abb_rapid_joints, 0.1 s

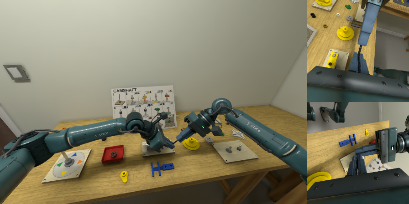R joints 56 48 -48 102 -73 81 -142, 443 -122 967, -10 70 -70, -10 70 71, 4. L joints 74 26 -80 104 -99 51 -6, 438 -84 932, 11 -70 -71, -99 -16 0, 5. Torso joints 357. Base. Camera 121 -1 1314, 89 -1 -46, -1 -100 0
T_ROB_R: MoveAbsJ [56.4,47.6,-47.9,101.7,-73.1,81.3,-141.8], vmax, fine, tool0;
T_ROB_R: g_MoveTo 4.4;
T_ROB_L: MoveAbsJ [73.6,26.1,-80.4,104.4,-99.3,50.8,-5.9], vmax, fine, tool0;
T_ROB_L: g_MoveTo 4.6;
Set_torso [357.1];
Set_base [0.0,0.0,0.0];

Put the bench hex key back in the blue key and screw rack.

T_ROB_R: g_MoveTo 40.4;
T_ROB_L: MoveAbsJ [73.6,26.1,-80.4,104.5,-99.3,50.8,-5.9], vmax, fine, tool0;
T_ROB_L: g_MoveTo 4.7;
Set_base [0.0,0.1,0.0];
